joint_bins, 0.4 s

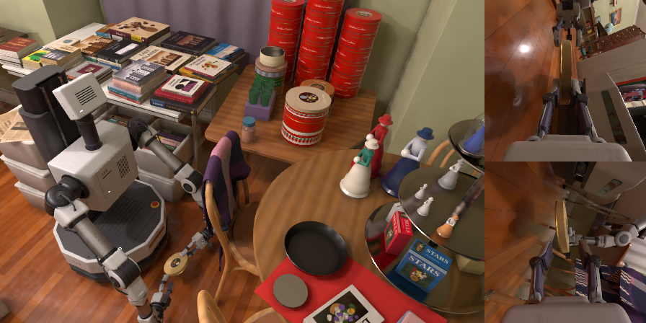R joints 63 12 49 -112 93 79, 439 -162 152, -20 97 -13, -39 4 92, 47. L joints 63 -5 45 -109 84 -98, 438 -4 146, -34 -93 -16, -46 1 89, 17. Torso joints 160. Camera 1000 -760 1671, -25 69 -68, 93 37 4

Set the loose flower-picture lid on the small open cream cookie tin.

153 150 183 130 104 143 150 131 129 147 143 129 120 0 128
